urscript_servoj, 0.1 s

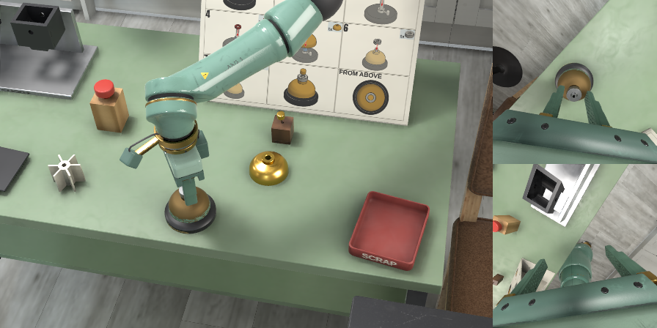R joints 108 25 -114 97 -104 83 -136, 469 -105 254, 0 0 -100, 0 -100 0, 110. L joints 54 37 -44 47 84 -96 -162, 544 436 69, 0 0 -100, -20 -98 0, 40. Torso joints 380. Base. Camera 852 1260 1114, -30 -58 -75, -85 52 -6
servoj([1.8861, 0.4314, -1.9924, 1.6988, -1.8161, 1.4562, -2.3678]) # right
rq_move(0) # right
servoj([0.9359, 0.6447, -0.7739, 0.8244, 1.4689, -1.6749, -2.8351]) # left
rq_move(163) # left
set_torso([0.380])
set_base([0.000, 0.000, 0.0000])

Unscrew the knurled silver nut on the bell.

servoj([0.9392, 0.6431, -0.7734, 0.8168, 1.4690, -1.6749, -2.8404]) # left
rq_move(255) # left
set_base([0.000, 0.000, -0.0005])
